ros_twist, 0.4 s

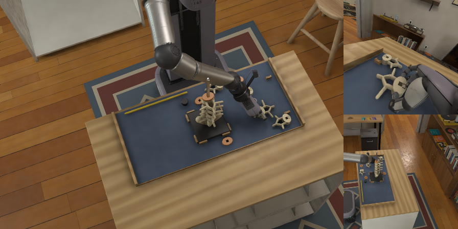R 506 92 810, -1 45 -89, 100 2 0, 23, tips 12 15 91, 17 64 92, 5 37 55, -8 34 49. Base. Camera 1181 -386 2475, -43 8 -90, 33 94 -7

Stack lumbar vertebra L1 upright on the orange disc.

twist: {linear: {x: 0.031, y: -0.038, z: 0.166}, angular: {x: 0.00, y: -0.01, z: -0.37}}
gripper: {position: 0.008}
thumb: {thumb_x: 0.001, thumb_y: -0.005, thumb_z: 0.002}
index: {index_x: -0.003, index_y: 0.006, index_z: 0.005}
middle: {middle_x: 0.000, middle_y: 0.002, middle_z: -0.006}
ring: {ring_x: 0.000, ring_y: 0.000, ring_z: 0.000}
cmd_vel: {linear: {x: 0.000, y: 0.000}, angular: {z: 0.000}}
